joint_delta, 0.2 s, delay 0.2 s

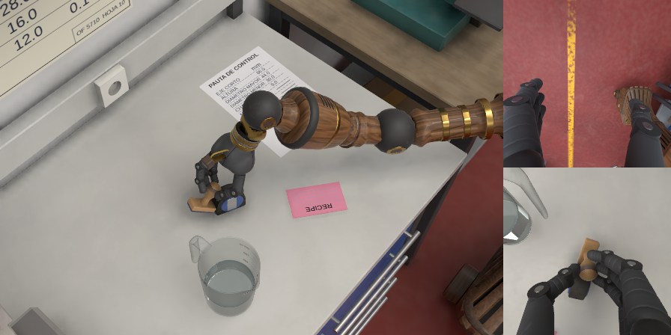R joints 70 44 50 21 -97 62, 671 -694 100, 42 -18 -89, -8 -98 16, 22, tips 0 -19 145, 23 9 144, 0 21 147, -23 14 146. L joints -32 134 45 -38 92 -121, 509 688 204, 0 0 -100, 0 -100 0, 126, tips 0 76 145, 23 -74 147, 0 -74 147, -23 -74 147. Torso joints 572. Camera 1192 -163 1310, -42 -35 -84, -66 75 2

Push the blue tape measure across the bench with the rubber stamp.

R501500499498493499485t500514495i500500500m500484495r500495498 L501500501500500500500
